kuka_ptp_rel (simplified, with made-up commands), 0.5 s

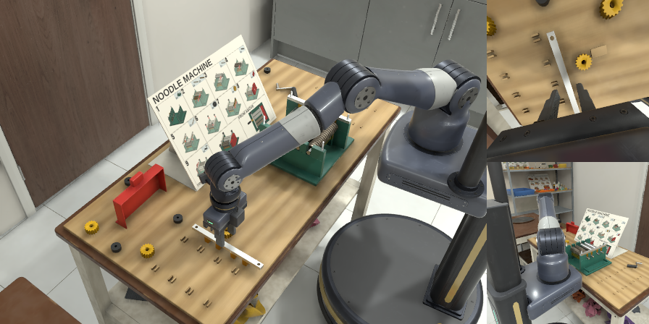R joints -58 77 29 0 75 64, 413 563 830, 0 0 -100, -11 -99 0, 35. Torso joints 505. Base. Camera 16 1198 1791, 35 -63 -69, -87 -49 1

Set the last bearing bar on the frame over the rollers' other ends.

PTP_REL {A1 0.04, A2 2.69, A3 0.18, A4 0.00, A5 -2.87, A6 -0.03}
